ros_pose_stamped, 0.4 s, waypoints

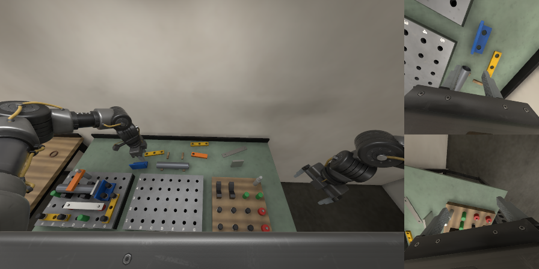R 311 -452 226, 0 0 -100, -91 -42 0, 110. L 516 334 140, -1 0 -100, 98 20 -1, 50. Base. Head 0 51. Camera 130 -1 812, 63 0 -78, 0 -100 0
right_pose: {position: {x: 0.3112, y: -0.4515, z: 0.2261}, orientation: {x: -0.842, y: 0.539, z: 0.001, w: 0.000}}
right_gripper: {position: 0.1100}
left_pose: {position: {x: 0.5159, y: 0.3343, z: 0.1403}, orientation: {x: -0.634, y: -0.773, z: 0.002, w: 0.004}}
left_gripper: {position: 0.0496}
base: {forward: 0.0000, left: 0.0000, turn_left: 0.000}
head: {pan: 0.001, tilt: 0.892}

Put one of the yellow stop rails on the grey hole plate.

right_pose: {position: {x: 0.3097, y: -0.4507, z: 0.2265}, orientation: {x: -0.843, y: 0.539, z: 0.000, w: 0.000}}
left_pose: {position: {x: 0.5135, y: 0.3364, z: 0.1410}, orientation: {x: -0.634, y: -0.773, z: 0.001, w: 0.002}}
base: {forward: 0.0186, left: -0.0003, turn_left: -0.031}
